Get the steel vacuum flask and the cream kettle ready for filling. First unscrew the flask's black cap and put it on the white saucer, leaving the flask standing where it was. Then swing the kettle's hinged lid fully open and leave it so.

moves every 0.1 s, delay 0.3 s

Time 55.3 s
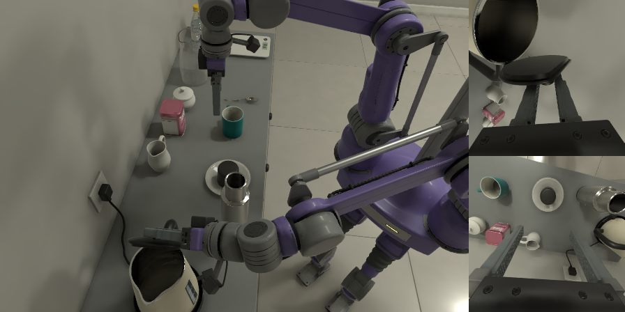C551 R492647411499600500500500400080e592603425 L460664328413541527451422461023e612622343

L501500505493500501500
L500500505493500500500
L500500498503500499500
hold
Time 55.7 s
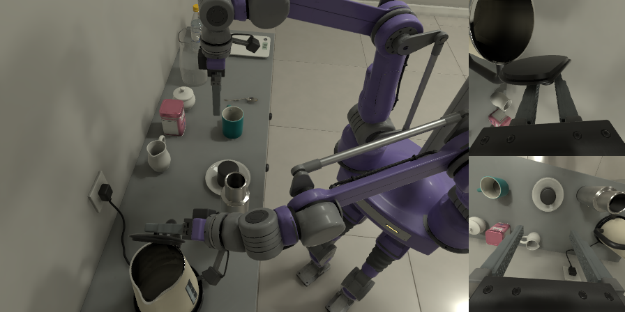C551 R492647411499600500500500400080e592603425 L460663330412542523452418468023e613621344

hold
hold
hold
hold
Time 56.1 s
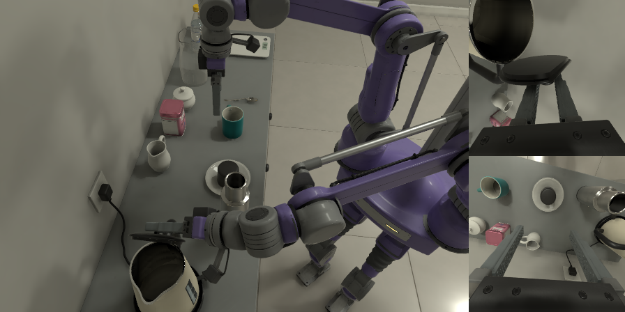C551 R491647411499600500500500400080e592603425 L460663330412542523452418468023e613621345

hold
L500500500499500500500
L500500501497500501500
L500499502496500501500
L500499502496500501500
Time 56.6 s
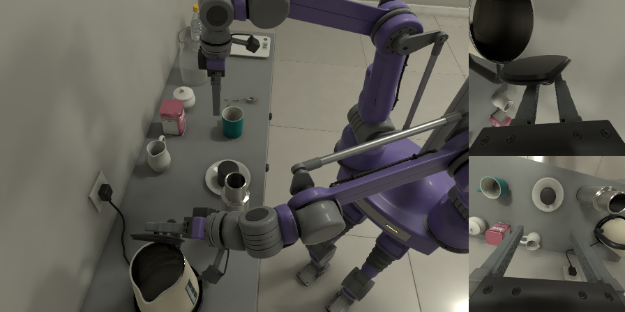C551 R492647411499600500500500400080e592603425 L460663330412543523452418469023e613621345

L500500502497500501500
L500500502497500501500
L500500502496500501500
L500500502496500501500
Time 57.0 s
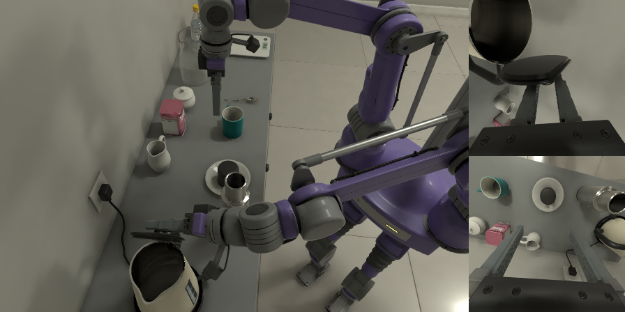C551 R491647411499600500500500400080e592603425 L460663331412543521453416473023e614620345

L500500501497500501500
L500500501498500500500
hold
L500500500499500500500
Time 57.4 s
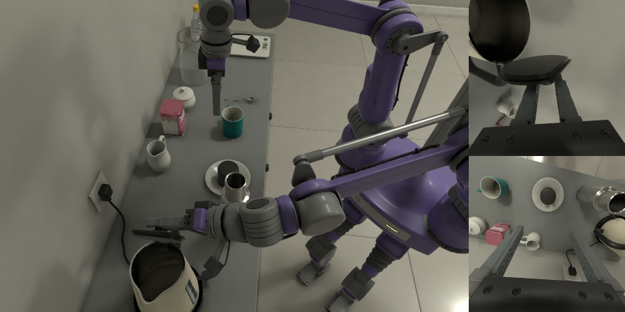C551 R492647411499600500500500400080e592603425 L460663332412543518453415477023e614620346

hold
hold
L500500500499500500500
L500499501497500500500
L500500502496500501500
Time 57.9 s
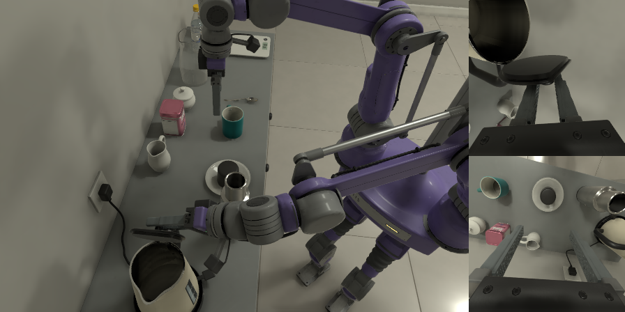C551 R492647411499600500500500400080e592603425 L460663332412544518453414479023e614619346

L500500502496500501500
L500500502496500501500
L501500502496500501500
L501500502496501501500
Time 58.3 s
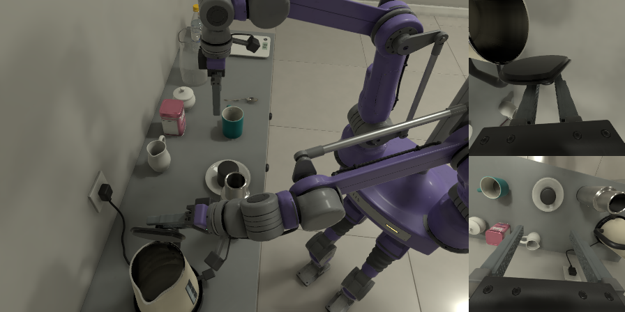C551 R492647411499600500500500400080e592603425 L460663333412544516454413482023e615619347

L501501502496501500500
L501501502496500500500
L501501502496500500500
L500501502496500500500
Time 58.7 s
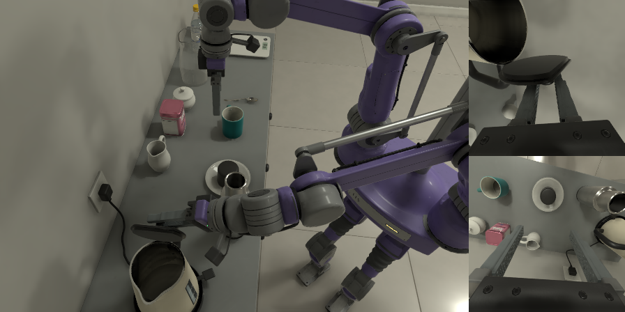C551 R491647411499600500500500400080e592603425 L460663334411544514454412487023e616618348

L500501503496500500500
L501501503496500500500
L500500503497500500500
L500500502497500500500
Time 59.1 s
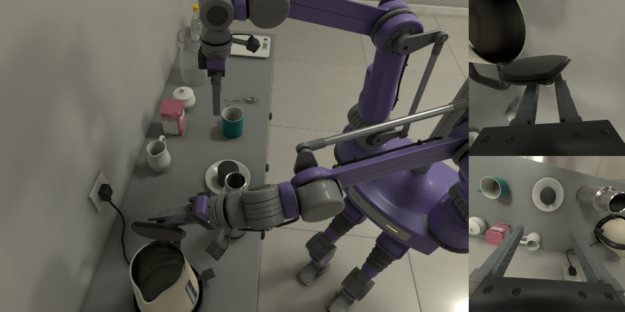C551 R492647411499600500500500400080e592603425 L460663335411544510455411494023e616617349

hold
hold
hold
hold
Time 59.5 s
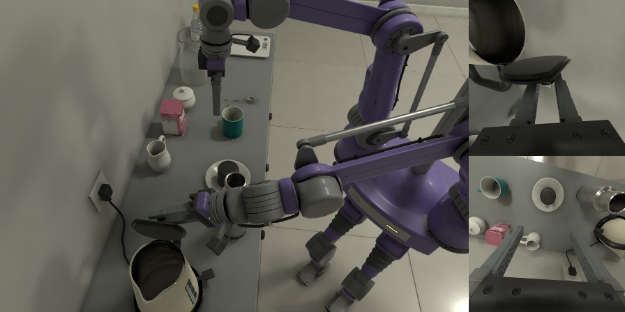C551 R492647411499600500500500400080e592603425 L460663335411545508455411497023e617617349

L500501501498500500500
L500501502497500501497
L500501502497501501500
L500501501
L500501501498500500500
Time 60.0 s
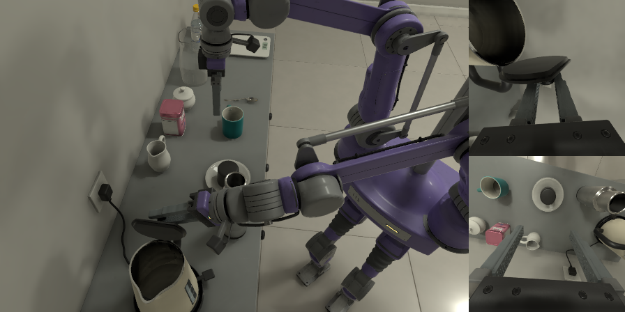C551 R492647411499600500500500400080e592603425 L461663336411544508455411498023e617617350

hold
hold
hold
L500501500500500500497
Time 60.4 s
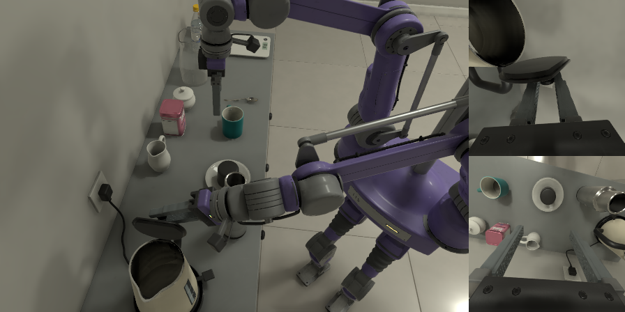C551 R492647411499600500500500400080e592603425 L461663336410544507456410501023e617617350

L500501500500500500497
L499501501500500500497
L499501501500500500497
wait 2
L500502500500500500497
L499502500500500500497
hold
L499502499
hold
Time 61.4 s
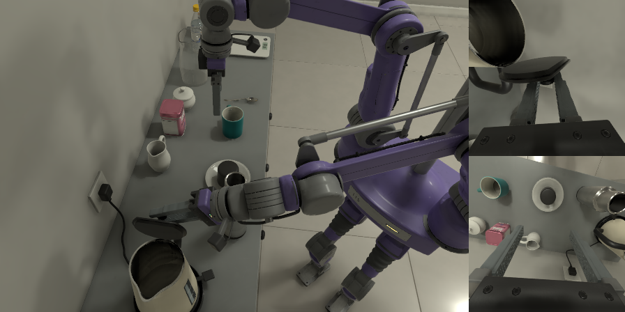C551 R492647411499600500500500400080e592603425 L461663336410544506456410501023e617617350

L499501499
L499501499
hold
hold
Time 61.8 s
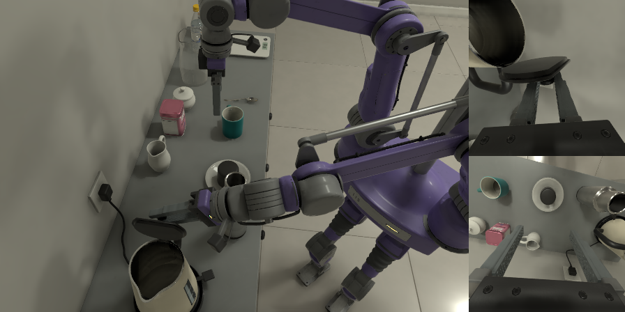C551 R492647411499600500500500400080e592603425 L461663336410544506456410500023e617617350

hold
L500500500500500500500
L500500500500500500497
L500500500500500500497
L500500501500500500497
L500499500500500500497
L500499500500500500497
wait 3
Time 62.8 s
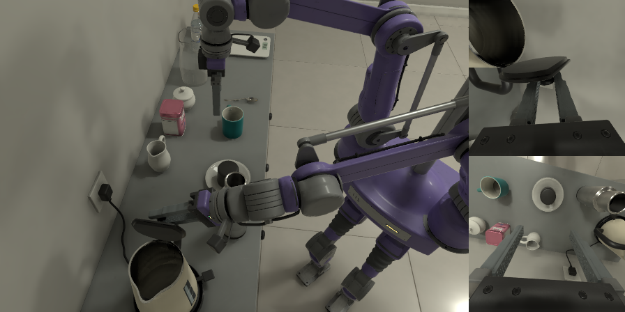C551 R491647411499600500500500400080e592603425 L460663335410544506456410500023e617617350

L501500501500500500519
hold
hold
hold
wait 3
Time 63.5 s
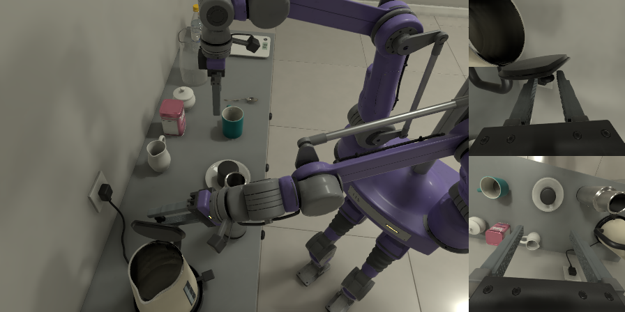C551 R492647411499600500500500400080e592603425 L461663335410544506456410500040e617617350

hold
L501500500
L503500500499501500500
L506499500
L509496499
L513494499
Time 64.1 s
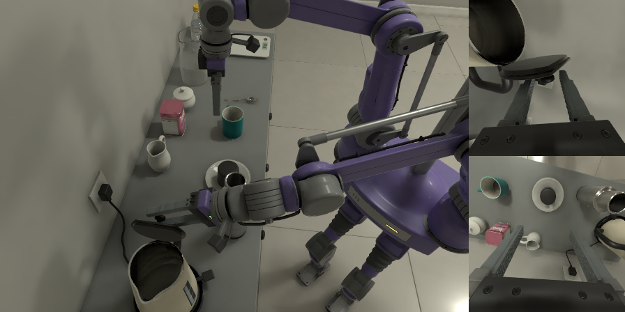C551 R491647411499600500500500400080e592603425 L461663335410544507456410500042e617617350

L516493499
L520491498
L522489498
L523488499
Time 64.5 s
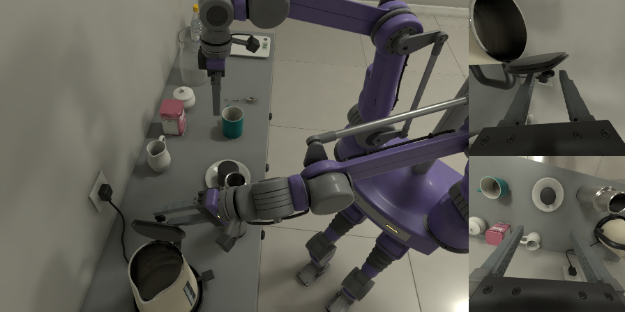C551 R491647411499600500500500400080e592603425 L465662335411544507456410501042e621614350

L523487498500500500513
L523488497
L523489498500500500525
L523489498
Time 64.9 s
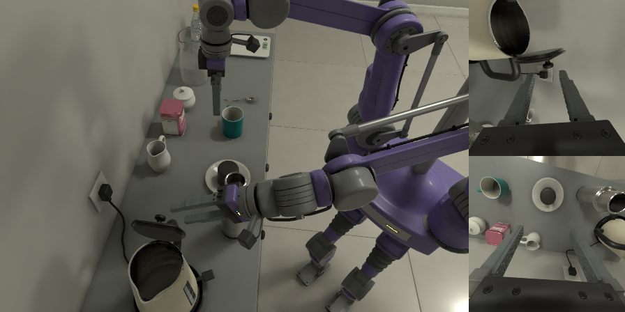C551 R492647411499600500500500400080e592603425 L475657335411544507456410501042e630610351

L522489499500500500519
L520490499
L517491499
L514493499
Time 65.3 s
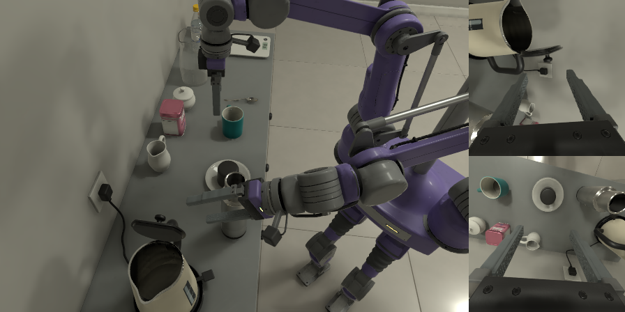C551 R492647411499600500500500400080e592603425 L485652334410544507456410501074e640606353

L510495500
L507497499
L504497499
hold
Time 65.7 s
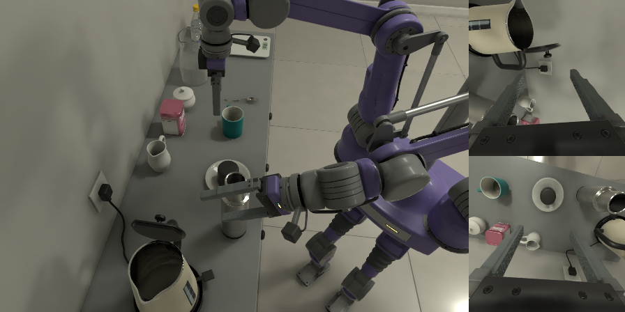C551 R492647411499600500500500400080e592603425 L493648334410544507456410501080e647603355

hold
L500500500
hold
hold
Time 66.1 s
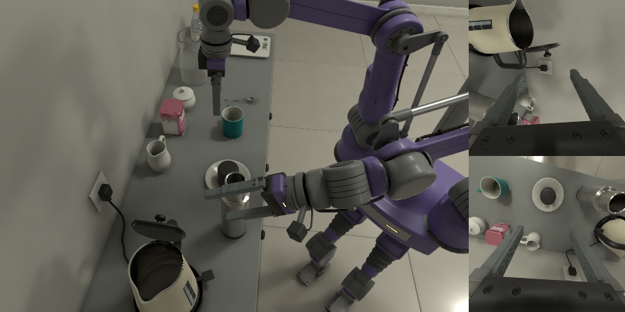C551 R492647411499600500500500400080e592603425 L494647333411544507456410501080e649603355

hold
hold
hold
hold
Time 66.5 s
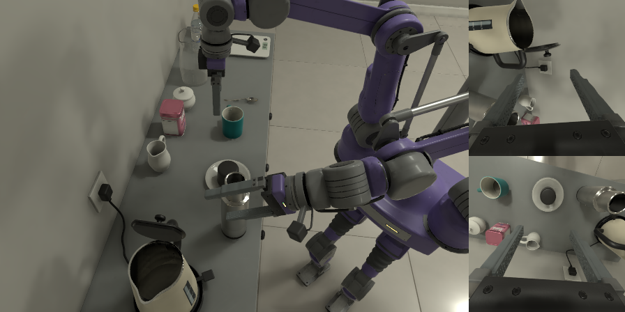C551 R492647411499600500500500400080e592603425 L494647333410544507456410501080e649603355

hold
hold
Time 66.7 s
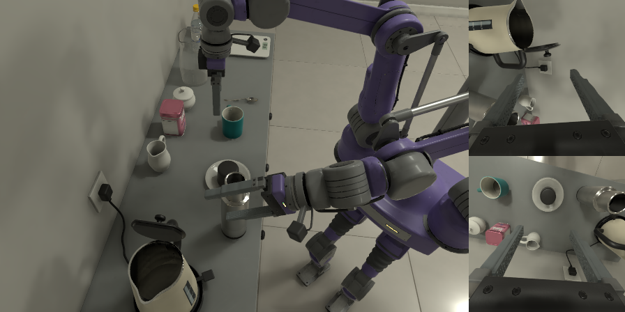C551 R492647411499600500500500400080e592603425 L494647333410544507456410501080e649603355

hold
hold
hold
hold
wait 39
done
